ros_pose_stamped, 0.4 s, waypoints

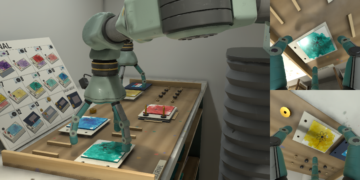R 614 -189 58, 0 -1 -100, 0 -100 1, 131, tips 0 -73 146, 63 37 147, -64 37 146. L 470 348 59, 0 2 -100, 0 -100 -2, 130, tips 0 73 147, 63 -36 147, -63 -36 147. Base. Camera 201 937 325, 31 -92 -23, -95 -32 0
right_pose: {position: {x: 0.6136, y: -0.1890, z: 0.0581}, orientation: {x: 1.000, y: 0.000, z: -0.002, w: 0.006}}
right_gripper: {position: 0.1307}
right_thumb: {thumb_x: 0.0000, thumb_y: -0.0731, thumb_z: 0.1464}
right_index: {index_x: 0.0635, index_y: 0.0366, index_z: 0.1465}
right_middle: {middle_x: -0.0637, middle_y: 0.0370, middle_z: 0.1463}
left_pose: {position: {x: 0.4698, y: 0.3481, z: 0.0592}, orientation: {x: -1.000, y: -0.001, z: -0.001, w: 0.008}}
left_gripper: {position: 0.1300}
left_thumb: {thumb_x: 0.0000, thumb_y: 0.0729, thumb_z: 0.1472}
left_index: {index_x: 0.0633, index_y: -0.0365, index_z: 0.1469}
left_middle: {middle_x: -0.0632, middle_y: -0.0365, middle_z: 0.1469}
base: {forward: 0.0000, left: 0.0000, turn_left: 0.000}

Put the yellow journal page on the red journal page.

right_pose: {position: {x: 0.6139, y: -0.1890, z: 0.0248}, orientation: {x: 1.000, y: 0.000, z: -0.002, w: 0.006}}
right_gripper: {position: 0.1315}
right_thumb: {thumb_x: 0.0000, thumb_y: -0.0735, thumb_z: 0.1469}
right_index: {index_x: 0.0632, index_y: 0.0366, index_z: 0.1462}
right_middle: {middle_x: -0.0634, middle_y: 0.0368, middle_z: 0.1460}
left_pose: {position: {x: 0.4700, y: 0.3481, z: 0.0591}, orientation: {x: -1.000, y: -0.001, z: -0.001, w: 0.008}}
left_gripper: {position: 0.1301}
left_thumb: {thumb_x: 0.0000, thumb_y: 0.0726, thumb_z: 0.1472}
left_index: {index_x: 0.0631, index_y: -0.0363, index_z: 0.1469}
left_middle: {middle_x: -0.0634, middle_y: -0.0368, middle_z: 0.1469}
base: {forward: 0.0002, left: 0.0000, turn_left: 0.000}
